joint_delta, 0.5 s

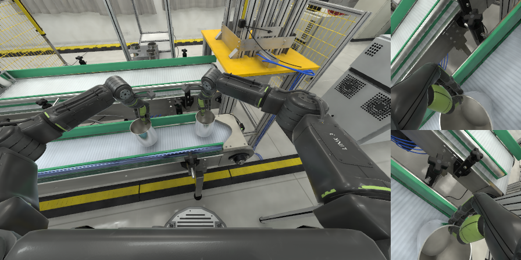R joints 82 15 -88 67 69 -70 43, 594 -34 109, -26 -5 -96, 94 21 -27, 0, tips 16 36 123, 22 48 125, 5 49 125, -13 47 122, -28 49 110. L joints 70 48 -72 93 64 -76 40, 534 241 112, -28 0 -96, -96 6 28, 0, tips 15 -36 123, 21 -48 125, 3 -49 124, -13 -47 122, -28 -48 110. Torso joints 430. Base. Head 0 52. Camera 101 2 592, 62 0 -79, 0 -100 0

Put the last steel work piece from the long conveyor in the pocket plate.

R512493490487520493492500t503523490i497485493m500492495r500500500l500500500 L506494499493505485501501t503476490i497518491m501505497r500500500l500500500 B500500500
